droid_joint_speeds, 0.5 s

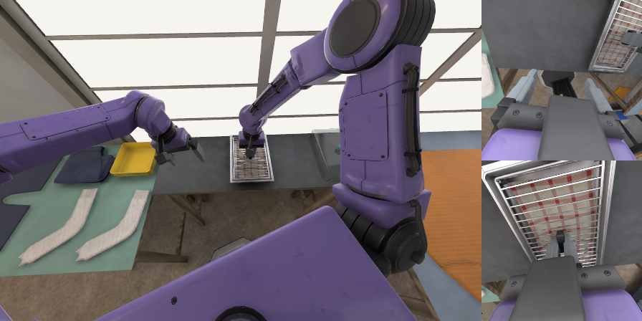R joints 140 9 9 112 -16 -36 54, 462 -226 43, 0 0 -100, -37 -93 0, 13. L joints 115 25 67 100 98 80 -161, 459 16 156, -8 -19 -98, -37 -90 21, 94. Torso joints 710. Camera 113 -28 612, 49 -22 -84, -40 -92 0

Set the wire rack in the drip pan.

[0.00, 0.00, 0.00, 0.00, 0.00, 0.00, 0.00, 0.50, 0.00, 0.00, 0.00, 0.00, 0.00, 0.00, 0.00, 0.00, 0.000]
